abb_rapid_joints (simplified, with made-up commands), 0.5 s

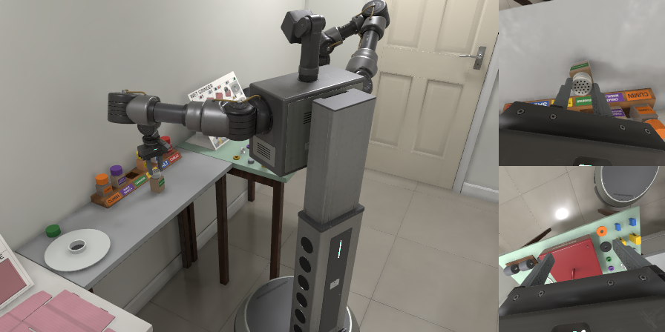R joints -36 130 32 137 -59 14 145, 370 -369 262, 0 0 -100, -31 95 0, 110. L joints 94 46 -113 96 -70 1 143, 520 367 102, 0 0 -100, -7 100 0, 35. Torso joints 756. Base. Camera -904 927 996, 70 -51 -51, -59 -81 0
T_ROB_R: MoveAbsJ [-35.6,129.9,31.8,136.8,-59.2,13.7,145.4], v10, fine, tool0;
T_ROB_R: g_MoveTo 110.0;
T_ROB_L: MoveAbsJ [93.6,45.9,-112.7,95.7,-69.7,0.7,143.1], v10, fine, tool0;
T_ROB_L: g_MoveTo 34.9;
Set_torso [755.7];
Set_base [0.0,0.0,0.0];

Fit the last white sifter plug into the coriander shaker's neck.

T_ROB_R: MoveAbsJ [-35.5,129.9,31.8,136.8,-59.2,13.7,145.4], v10, fine, tool0;
T_ROB_L: MoveAbsJ [93.6,46.0,-112.6,95.8,-69.7,0.6,143.7], v10, fine, tool0;
T_ROB_L: g_MoveTo 59.9;
